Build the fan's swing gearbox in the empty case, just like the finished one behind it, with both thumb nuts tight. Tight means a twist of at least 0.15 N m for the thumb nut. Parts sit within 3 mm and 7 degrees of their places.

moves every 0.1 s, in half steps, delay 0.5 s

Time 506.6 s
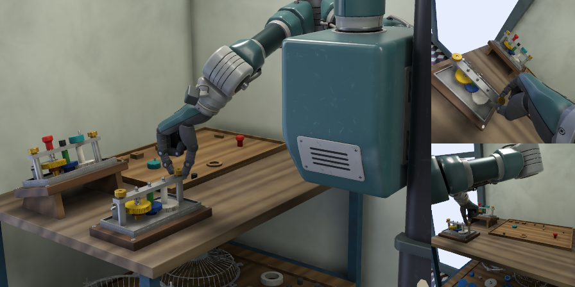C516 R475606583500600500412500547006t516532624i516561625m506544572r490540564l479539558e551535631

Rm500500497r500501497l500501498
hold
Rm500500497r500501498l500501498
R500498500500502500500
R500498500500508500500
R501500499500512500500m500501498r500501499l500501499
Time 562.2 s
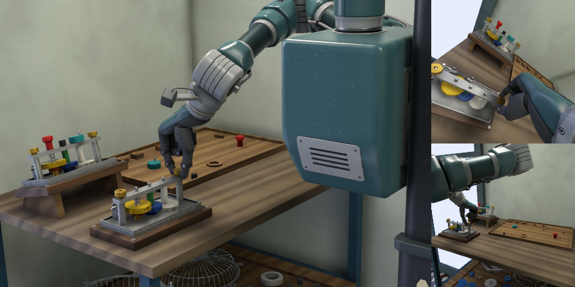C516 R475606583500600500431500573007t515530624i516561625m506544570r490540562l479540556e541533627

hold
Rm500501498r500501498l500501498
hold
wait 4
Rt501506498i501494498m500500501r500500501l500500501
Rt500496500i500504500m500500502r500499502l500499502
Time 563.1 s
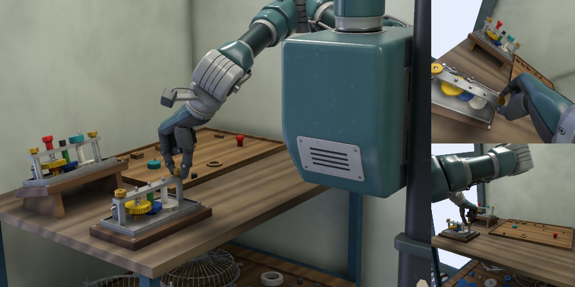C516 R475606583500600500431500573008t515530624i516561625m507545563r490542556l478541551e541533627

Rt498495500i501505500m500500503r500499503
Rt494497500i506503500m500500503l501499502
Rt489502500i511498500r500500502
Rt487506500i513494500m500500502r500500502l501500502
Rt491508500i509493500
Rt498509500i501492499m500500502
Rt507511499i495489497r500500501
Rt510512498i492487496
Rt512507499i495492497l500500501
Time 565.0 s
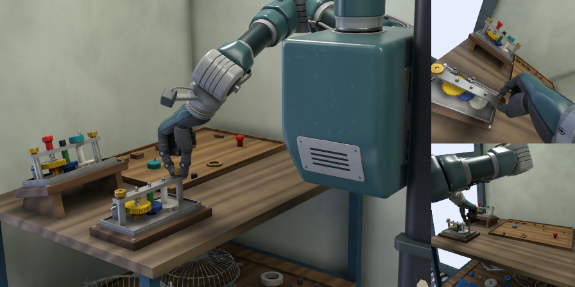C516 R475606583500600500431500572000t511534625i522552624m507545570r490541562l479540556e541533627

Rt496487502i498512502
Rt493493501i503506501
Rt488500500i509500500
Rt485505500i513495500
Rt487508500i512493500
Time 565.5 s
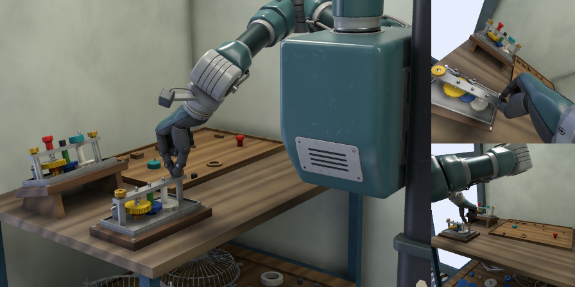C516 R474606582500600500431500572000t520538623i517553624m507545570r490541562l479540556e541533627

Rt495509500i505492499
Rt504511499i498490498
Rt510512498i493487496
Rt512508499i494491497
hold
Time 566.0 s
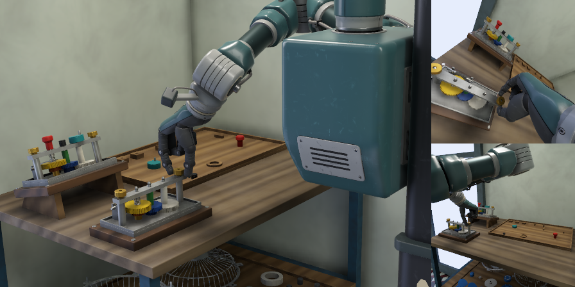C516 R475606583500600500431500573012t507527625i524563626m507545570r490541562l479540556e542533627

Rt510505499i497496498
Rt509506498i497496498
Rt508507497i496496497
Rt508508497i495496497
Rt508509496
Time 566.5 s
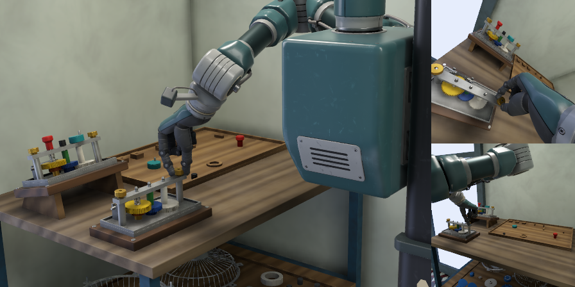C516 R475606583500600500431500573000t504538624i525551624m507545570r490541562l479540556e541533627

Ri496495498
hold
Rt500495501i497507502
Rt498491501i497510502
Rt498488502i498512502
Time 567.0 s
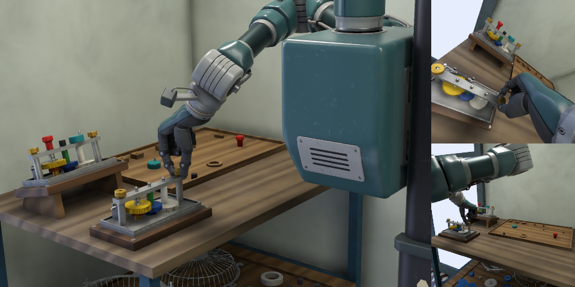C516 R475606583500600500431500572000t512534624i521553624m507545570r490541562l479540556e541533627

Rt496493500i500509501
Rt492497500i506506501
Rt487503500i511503501
Rt485507500i512499501
Rt491508500i508494500
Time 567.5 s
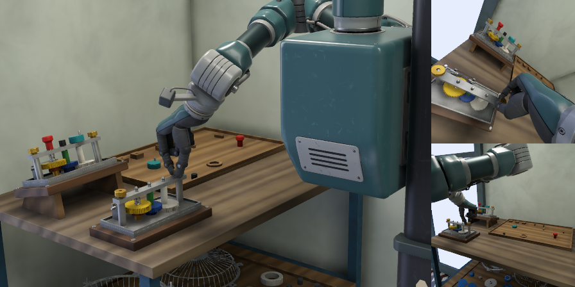C516 R474606582500600500431500572003t518533624i517557624m507545570r490541562l479540556e541533627

Rt500510500i500491499
Rt508512499i494488497
Rt510512498i493487496
Rt511506499i496492497
Ri497496498
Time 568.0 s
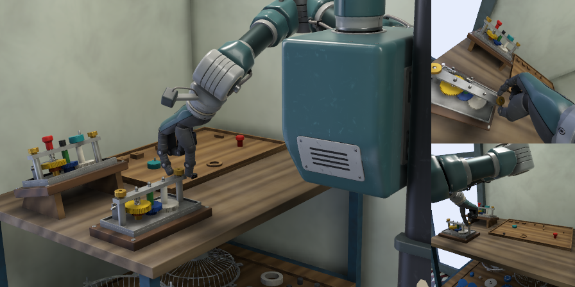C516 R475606584500600500431500573010t504528625i527562625m507545570r490541562l479540556e542533627

Rt510504499i496496498
Rt510505498
Rt510507497i496495497
Rt509509497i496495497
Rt508510496i496495497
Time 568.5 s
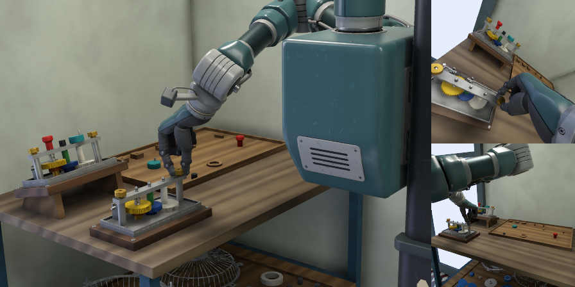C516 R475606583500600500431500573000t504538624i525551624m507545570r490541562l479540556e541533627

Ri497494498
Ri498494498
Rt498493501i497508502
Rt497489501i497511501
Rt496489501i498511501
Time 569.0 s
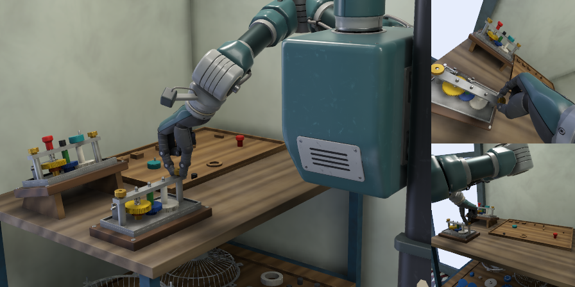C516 R475606583500600500431500572000t514534624i521553624m507545570r490541562l479540556e541533627

Rt493494500i504506500
Rt488500500i509503501
Rt486506500i513499501
Rt489508500i510494500
Rt497509500i504492499
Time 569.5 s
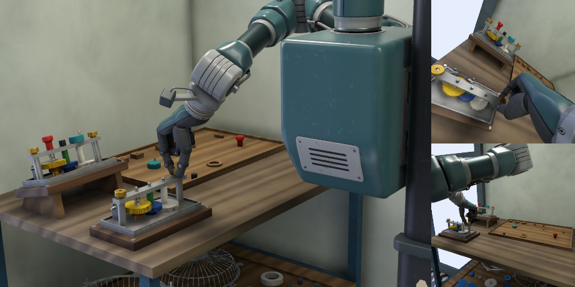C516 R475606583500600500431500572005t518532624i516558625m507545570r490541562l479540556e541533627

Rt505511500i496489498
Rt510512499i493487497
Rt511508500i494491498
hold
Rt509505499i497496498
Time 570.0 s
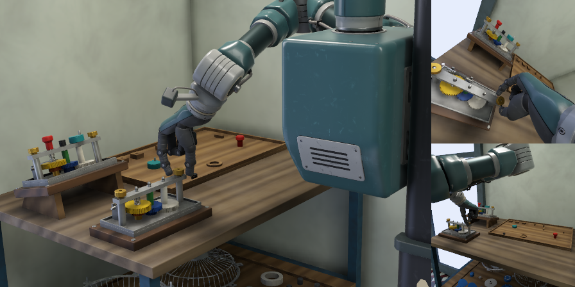C516 R475606583500600500431500573007t502530624i529560625m507545570r490541562l479540556e542533627

Rt509506497i497497497
Rt507507496i496498497
Rt507508496i496498498
Rt508508497i496497499
Ri497497499
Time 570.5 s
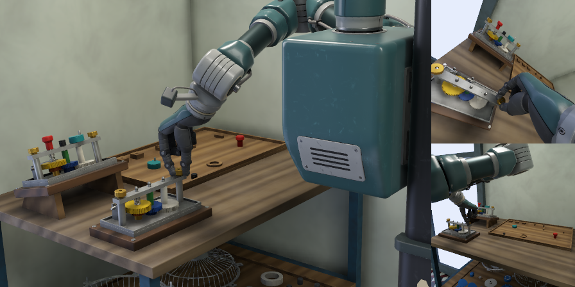C516 R475606583500600500431500572000t507536625i524550624m507545570r490541562l479540556e541533627

Rt504508497
Rt498492501i497509502
Rt497487502i497512502
Rt496486502i497513502
Rt493492501i501507501
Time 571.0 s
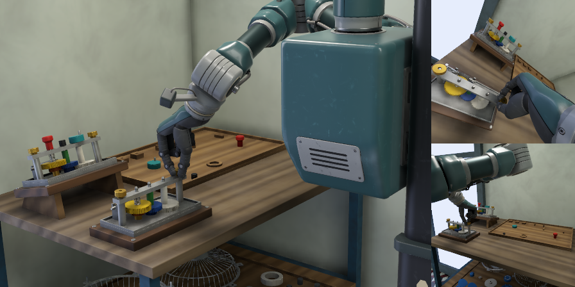C516 R474606582500600500431500572000t516536624i520551623m507545570r490541562l479540556e541533627

Rt489499500i508501500
Rt486504500i513496500
Rt487507500i513493500
Rt493508500i506492499
Rt502510499i499490498
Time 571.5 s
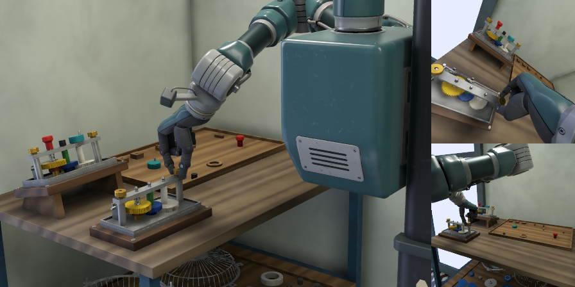C516 R475606583500600500431500573010t518528624i516563625m507545570r490541562l479540556e542533627

Rt509512499i494488497
Rt510512498i493488496
Rt510506500i495493498
Rt509505499
Ri497497498
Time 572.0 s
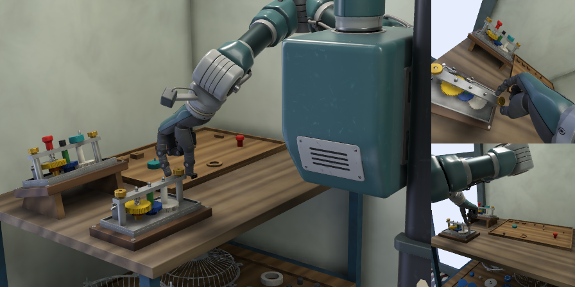C516 R475606583500600500431500573005t501532625i530559626m507545570r490541562l479540556e541533627

Rt509506497i496497497
Rt508508496i496497497
Rt508508496i496497498
Ri496496499
Rt509509497
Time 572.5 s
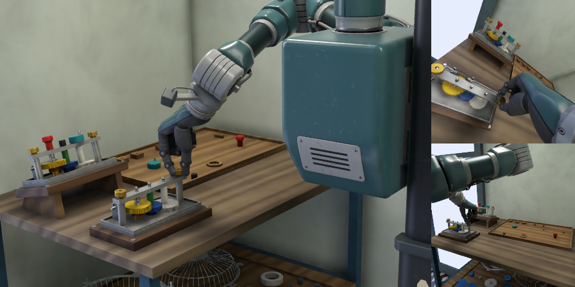C516 R475606583500600500431500572000t507536625i524550624m507545570r490541562l479540556e541533627

hold
Rt499492501i497510501
Rt497487502i498513502
Rt495488502i499511501
Rt490495500i505504500
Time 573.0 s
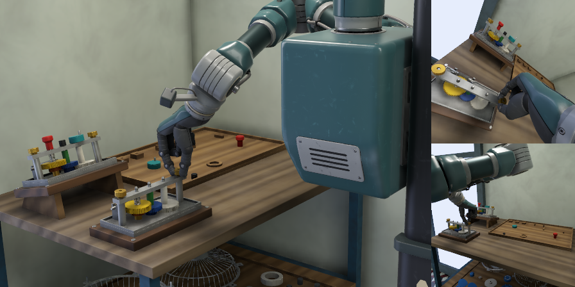C516 R474606582500600500431500572000t514535624i519553623m507545570r490541562l479540556e541533627

Rt487502500i511498500
Rt485506500i513494500
Rt490507500i509493500
Rt498509500i502491499
Rt507511499i496489497
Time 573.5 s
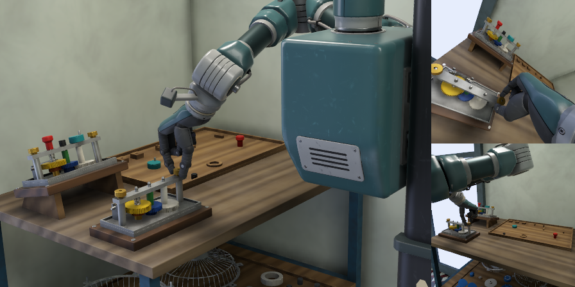C516 R475606583500600500431500573012t517527624i516564626m507545570r490541562l479540556e542533627

Rt510512498i493487496
Rt511507499i495492497
Ri496495498
Rt509505499
Rt508506498i496497498
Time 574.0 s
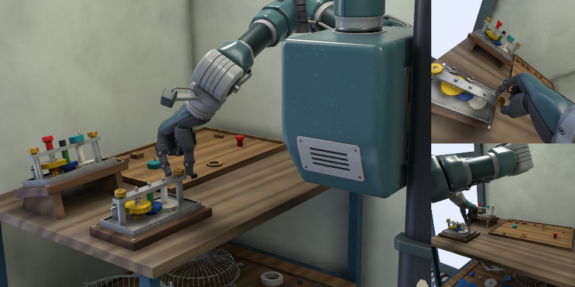C516 R475606583500600500431500573003t501533624i529557625m507545570r490541562l479540556e541533627

Rt509507497
Rt509508497i496496498
Rt508509497i496495498
Rt507509497i496495498
Rt504508497
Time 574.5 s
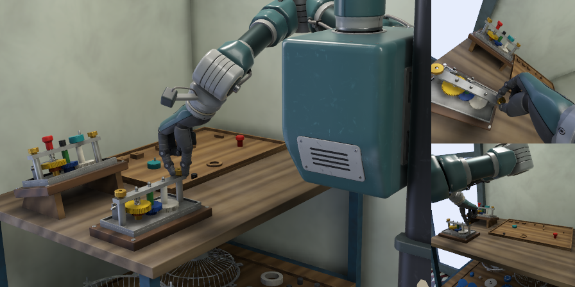C516 R475606583500600500431500572000t508536625i524551624m507545570r490541562l479540556e541533627

Rt498493501i497508502
Rt497489501i498512502
Rt496487501i498512501
Rt493493500i503506500
Rt488499500i509500500
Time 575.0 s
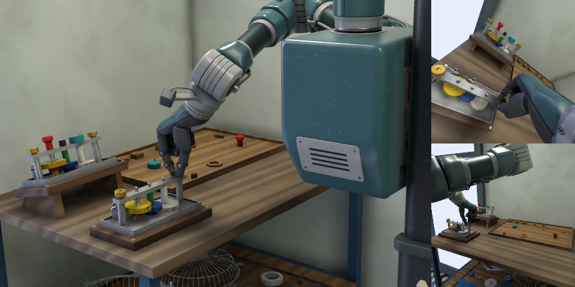C516 R474606582500600500431500572000t518536624i518553624m507545570r490541562l479540556e541533627

Rt485505500i513496500
Rt487507500i512493500
Rt495509500i505492499
Rt504511499i498490498
Rt510513499i493487497
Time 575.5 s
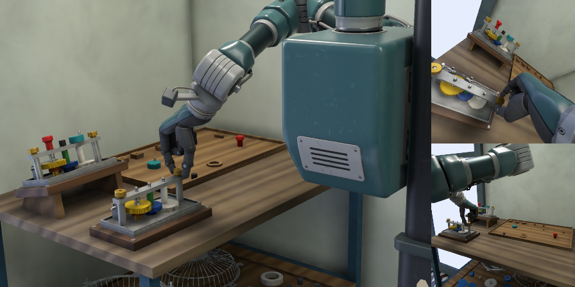C516 R476606584500600500431500573013t516526624i516564625m507545570r490541562l479540556e542533627

Rt512508500i494491498
hold
Rt510505499i497496498
Ri497496497
Rt508507497i496496497
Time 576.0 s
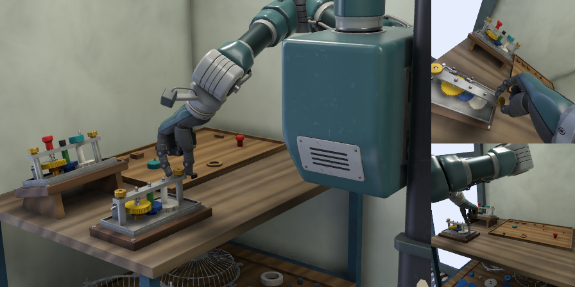C516 R475606583500600500431500573001t501535624i529556625m507545570r490541562l479540556e541533627

Rt508508496i495496497
Rt507509496
Rt506509496i496495498
Ri498495498
Rt499494501i497508502
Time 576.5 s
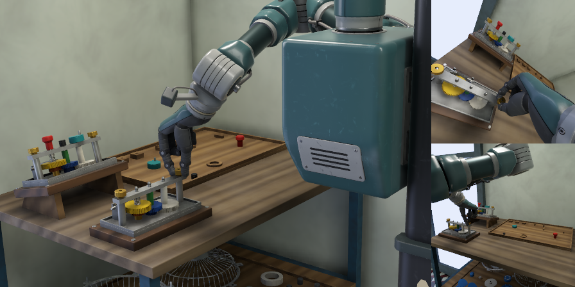C516 R475606583500600500431500572000t509535625i524552624m507545570r490541562l479540556e542533627

Rt498491501i498510502
Rt497488502i497512502
Rt495493500i500507500
Rt491497500i505505501
Rt487503500i512500501
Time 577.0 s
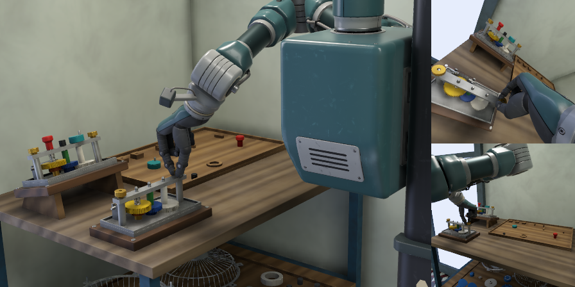C516 R474606582500600500431500572000t518537623i518553624m507545570r490541562l479540556e541533627

Rt486507500i513494500
Rt492508500i509492499
Rt500510499i500491498
Rt508512499i495489497
Rt510512499i493488497
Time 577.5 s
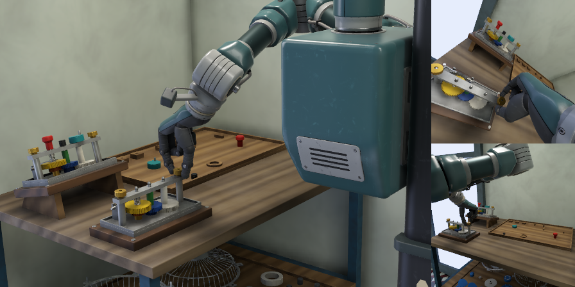C516 R475606583500600500431500573013t514526624i517564625m507545570r490541562l479540556e542533627

Rt511507500i495492498
Ri497495499
Ri498496498
Ri498496498
Rt506506498i497496498
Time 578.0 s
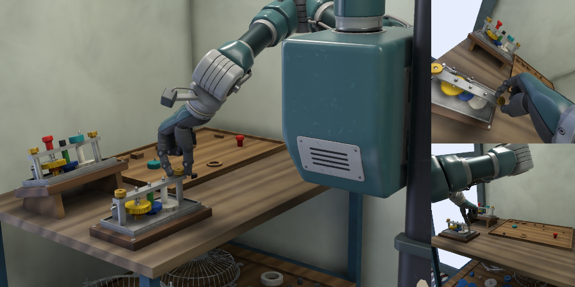C516 R475606583500600500431500573000t503536624i528554624m507545570r490541562l479540556e541533627

Rt506507498
hold
Ri498496498
hold
Rt498508497i499497498
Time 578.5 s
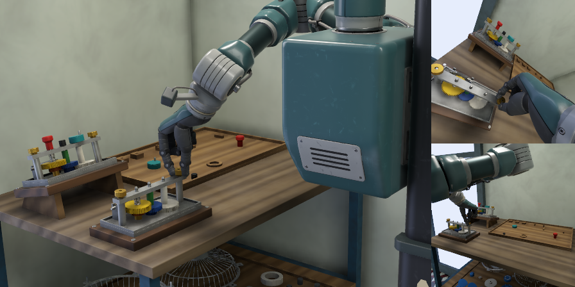C516 R475606583500600500431500572000t509535626i525551624m507545570r490541562l479540556e542533627

Rt493501499i502505501
Rt489495499i505510502
Rt491494499i504511502
Rt499494499i500508501
Rt506495500i494506500
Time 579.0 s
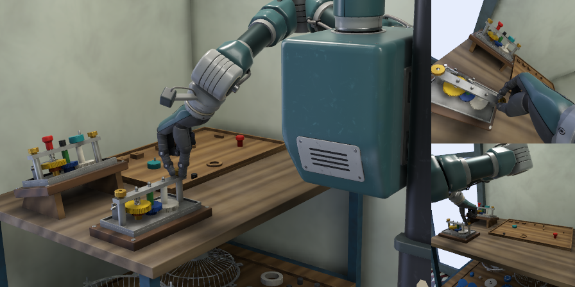C516 R475606582500600500431500572000t513534626i523551624m507545570r490541562l479540556e541533627

Rt510496500i491504500
Rt499500500i501500500
Rt500501500i501500500m500499502r500500501l500499501
Rt503500500i497502500m500499504r500499503l500499503
Rt507500500r500499504l500499504
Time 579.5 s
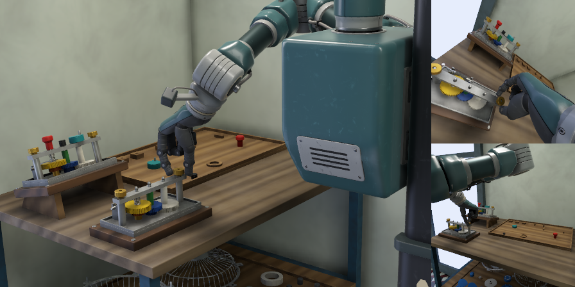C516 R475606584500600500431500573008t504530624i526561625m507545570r490541562l479540556e542533627

Rt505507500i493500500
R501500499t502506500i497498500
Ri499497500
R501500499t500499499i500495500
hold
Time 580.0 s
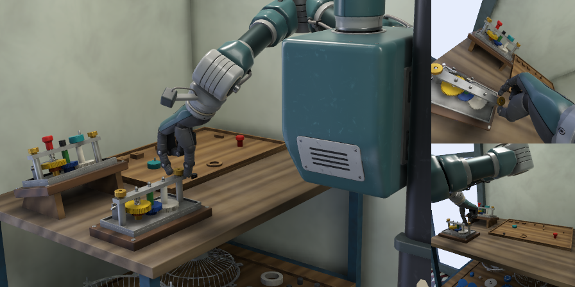C516 R475606583500600500431500573012t510527624i522564625m507544572r490541563l479540557e541533627

Ri500495500
Rt501508499i501496499r500500499l500500499
Rt501515497i501491497m500500497r500500497l500500497
Rt502521494i503485494
Rt501519494m500500497r500500497
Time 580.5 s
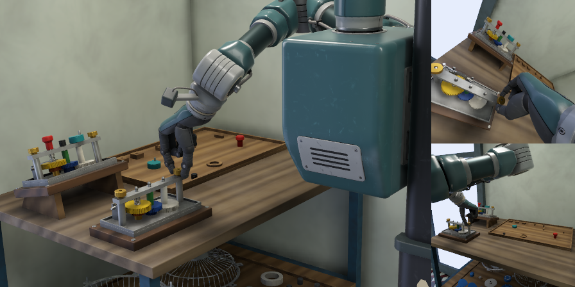C516 R475606583500600500431500573009t515530625i516564625m507544574r490540566l479539560e542533627

Ri503483494m500500497r500500497l501500498
Rm500500497r500500497l501501498
Ri502484494m500500497r500500497l501501498
Rm500500497r500500497l500500498
hold
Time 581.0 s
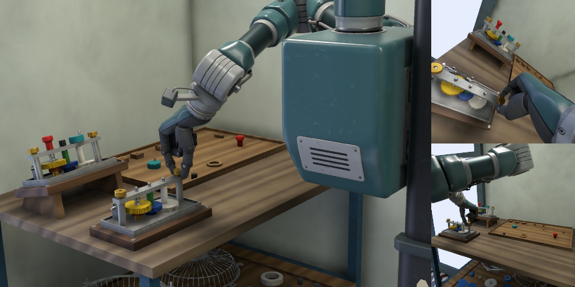C516 R475606583500600500431500573006t515531624i515562625m507544572r490540564l479539558e542533627

R500498497500502500500m500500497r500501497l500500498
R500498497500510500500
R501498499500516500500m500500497l500501498
R500498497500518500500
R500498497500518500500t502518494m500501498r499501499
R500500497500520500500
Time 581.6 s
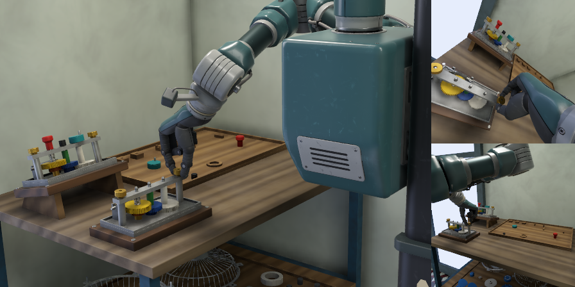C516 R475606583500600500431500573006t515531624i516561625m507544567r490540559l479540554e542533627

R501500499500520500500t504518494r499501499l500501499
R501498499501518499500
R501498499501518499500
R501500499500518500500t506518494r500502499
R501500499500518500500
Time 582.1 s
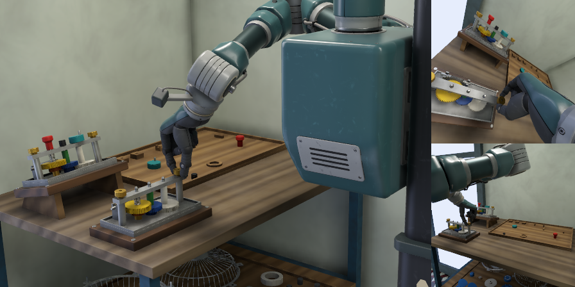C516 R475606583500600500443500582006t513532624i516561625m507545563r490541557l479541552e538533626

R501500499500520500500
R501500499500518500500
R500500497500512500500
R497500497500508500500t504516495l500501500
R496502496500506500500
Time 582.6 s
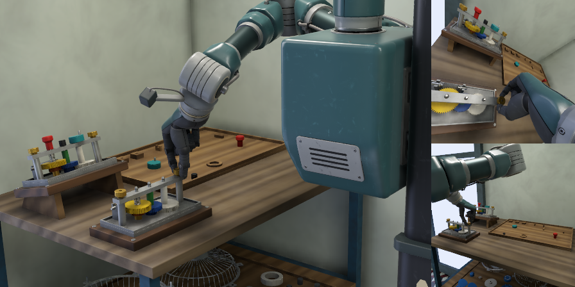C516 R475606583500600500458500591007t512531624i516561625m507545563r490543556l479542551e534534624

R496502496501506501500
R496500496500506500500
R496500496500504500500
hold
R496502496l501499500
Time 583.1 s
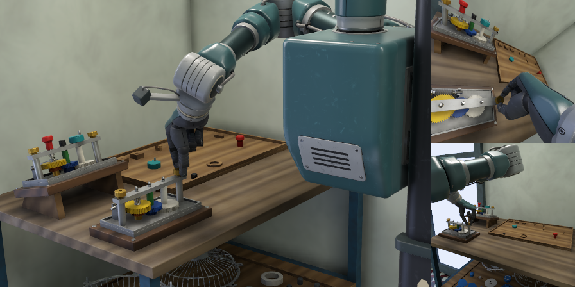C516 R476606584500600500470501595001t513535623i516557624m507545563r490544555l478542551e531535623

hold
hold
R500500497500500500500i502488496
hold
hold
hold
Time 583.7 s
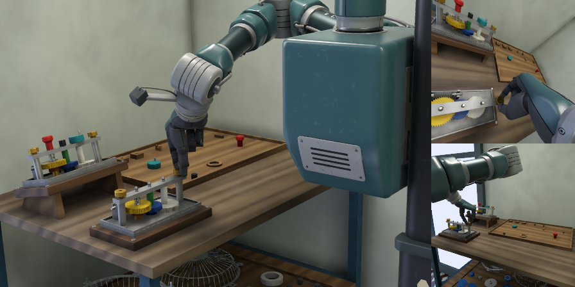C516 R476606584500600500474500596000t511536623i516557624m507545563r490544555l478542551e530535622

hold
Rt503507498i501494498r500500501
Rt501497501i500502501m500500501l500500501
Rt501494502i499504501m500499502r500499501l500499501
Rt503493501i499505500r500499501l501499502
Rt503493501i499506500m500499502r500499502
Rt503493500i500507500m500500503r500499503l500499502
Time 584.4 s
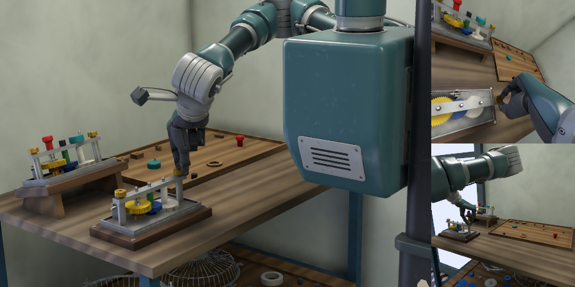C516 R477606584501600500474500597000t511539622i517555624m507545563r490544555l479542551e530535622

Rt504491501i500508501m499500506r500499505l500499504
Ri500507501m499500506r500498506l500499505
Rm499500506r500499505l500499505
Ri499502500r500499504
Rl500500502
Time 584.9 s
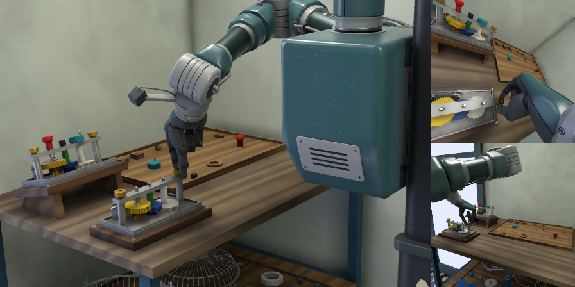C516 R476606583501600500474500596007t511531624i516562624m507544565r490542558l479541553e530535622

Rm500500501
R500500497500494500500r500500501
R498500496500484500500m500500501
R497500495500474500500t500501500
R498498496501466501500
R500498497501464501500
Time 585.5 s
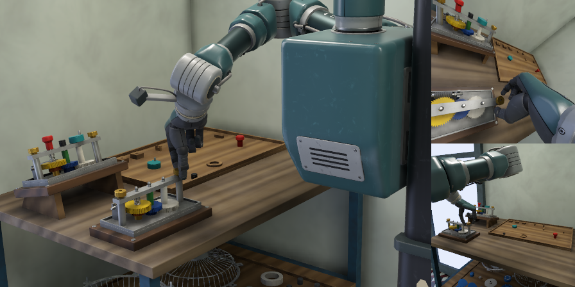C516 R476606584500600500473500596019t515523624i515570625m506544573r490540565l479539559e530535622

R501498499500464500500
R501500499500462500500
R501498499500462500500
R500498497500464500500
R500500497500464500500
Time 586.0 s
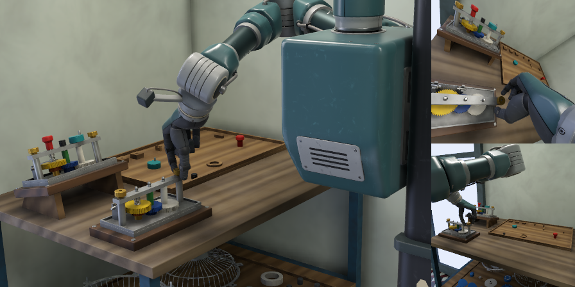C516 R475606583500600500456500590019t515523624i515570625m506544574r490540566l479539559e534534624

R500500497499464501500
R501498499499464501500
R501498499500464500500
R500498497500466500500
R498500496500470500500
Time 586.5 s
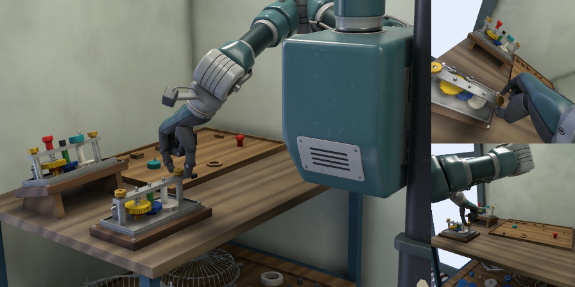C516 R476606583501600500428500570018t515524624i515570625m506544574r490540566l479539559e543534628

R498500496500476500500
R500500497500482500500
R501500499500490500500
hold
R500500497499504501500
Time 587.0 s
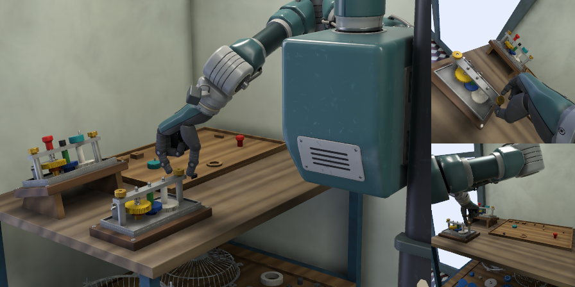C516 R476606584500600500409500542018t515524624i515570625m506544574r490540566l479539559e553534631

R501500496499508501500e497496497
hold
hold
hold
hold
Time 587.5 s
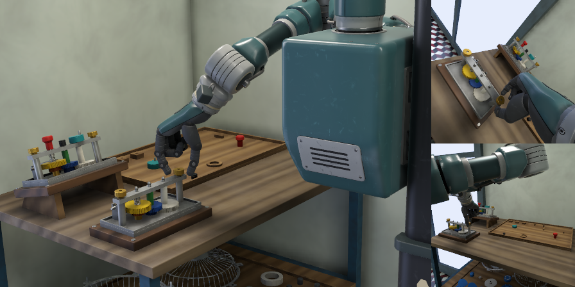C516 R475606584501600500404500529018t515524624i515570625m506544574r490540566l479539559e557535632

hold
Rt500505500i500496500
R499498499
Rt500505500i500496500
Rt500504500i500495500
Rt500504500
Rt500502500i500495500
Rt500499500i500495500
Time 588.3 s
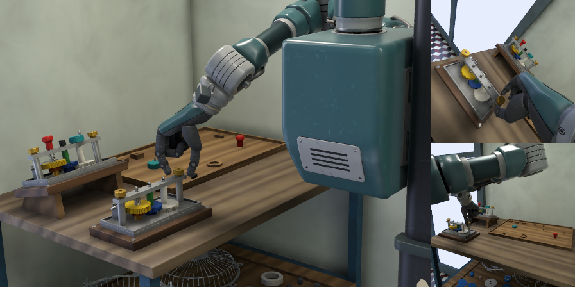C516 R476606583500600500405500532017t515524624i515569625m506544574r490540566l479539559e556534632

Rt500502499i500499499
Rt501510497i501492497m500500499r500500499l500500499
Rt502518495i503486495m500500497r500500497l500500497
Rt502522493i503482493
Rm500500497r500500497
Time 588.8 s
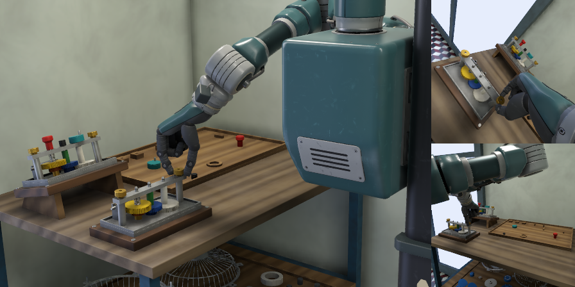C516 R475606583500600500405500532009t515530625i515563626m506544574r490540566l479539559e556534632

Rm500500497r500500497l501501498
Rm500500497l501501498
Rm500500497r500500497l501501498
Rm500500497r500500497l500500498
hold
R500500497501502499500t503520493m500500497r500501497l500500498
R500498497501510499500
